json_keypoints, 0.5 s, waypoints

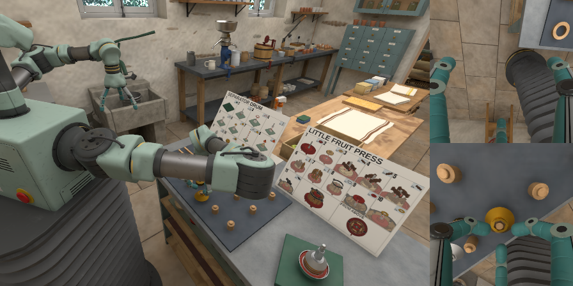R 288 -395 925, 0 0 -100, -96 29 -1, 33, tips 0 -25 132, 21 12 132, -21 12 132. L 497 91 1125, 0 0 -100, 0 -100 0, 142, tips 0 82 147, 71 -41 147, -71 -41 147. Base. Camera -293 -593 1550, 81 22 -55, 28 -96 4
{"right": {"points": [287.9, -394.2, 1045.1, 313.9, -402.6, 925.3, 262.9, -386.8, 925.0], "thumb": [0.0, -25.4, 132.4], "index": [21.0, 12.5, 132.1], "middle": [-20.9, 12.1, 132.1]}, "left": {"points": [497.2, 90.6, 1244.5, 497.0, 9.7, 1124.4, 496.8, 171.8, 1124.7], "thumb": [0.0, 82.0, 146.6], "index": [71.1, -41.0, 146.5], "middle": [-71.1, -41.0, 146.5]}, "base": [0.0, 0.0, 0.000]}

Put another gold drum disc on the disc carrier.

{"right": {"points": [289.7, -390.7, 1012.5, 315.2, -398.3, 892.5, 264.1, -383.1, 892.5], "thumb": [0.0, -24.9, 132.8], "index": [21.1, 12.5, 132.0], "middle": [-21.0, 12.1, 132.0]}, "left": {"points": [496.1, 90.0, 1245.1, 496.1, 9.2, 1125.0, 495.9, 171.3, 1125.3]}, "base": [-0.1, -0.1, 0.000]}
